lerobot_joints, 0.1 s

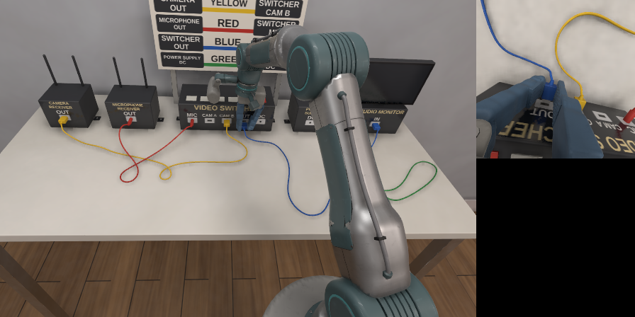R joints -35 43 74 3 62 13, 569 393 48, -1 5 -100, -35 94 5, 19. Torso joints 34. Base. Camera -204 184 637, 71 19 -68, 31 -95 5
{"j1.pos": -35.0, "j2.pos": 42.8, "j3.pos": 73.8, "j4.pos": 3.2, "j5.pos": 61.8, "j6.pos": 13.3, "grip.pos": 22, "t1.pos": 34.5, "forward.pos": 0.0, "left.pos": 0.0, "turn_left.pos": 0.0}

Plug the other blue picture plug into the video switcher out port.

{"j1.pos": -35.0, "j2.pos": 42.8, "j3.pos": 73.9, "j4.pos": 3.2, "j5.pos": 61.3, "j6.pos": 13.3, "grip.pos": 0, "t1.pos": 34.5, "forward.pos": 0.0, "left.pos": -0.2, "turn_left.pos": 0.0}
